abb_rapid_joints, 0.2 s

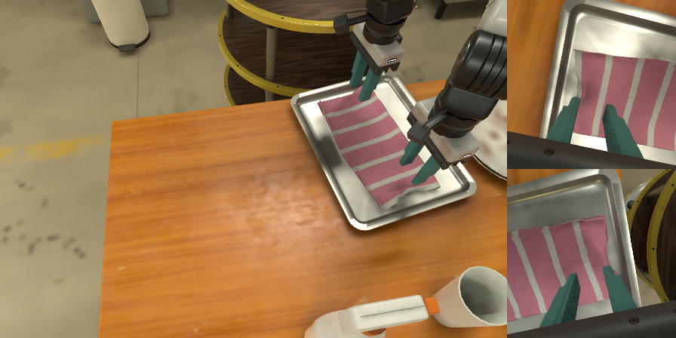R joints -39 35 -18 130 5 20 100, 435 2 67, 0 0 -100, -99 -17 0, 34. L joints 0 51 18 90 -32 47 -46, 652 40 67, 0 0 -100, -99 -17 0, 34. Camera 945 -308 654, -50 6 -86, 15 99 -1
T_ROB_R: MoveAbsJ [-38.9,35.3,-17.6,129.9,5.0,19.8,99.6], vmax, fine, tool0;
T_ROB_R: g_MoveTo 34.5;
T_ROB_L: MoveAbsJ [0.4,50.8,17.9,90.0,-32.1,46.8,-45.5], vmax, fine, tool0;
T_ROB_L: g_MoveTo 34.2;

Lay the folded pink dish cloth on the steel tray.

T_ROB_R: MoveAbsJ [-41.3,29.4,-21.1,129.9,2.9,25.7,100.0], vmax, fine, tool0;
T_ROB_R: g_MoveTo 52.5;
T_ROB_L: MoveAbsJ [-0.6,48.1,19.3,88.2,-30.2,51.6,-45.9], vmax, fine, tool0;
T_ROB_L: g_MoveTo 52.2;
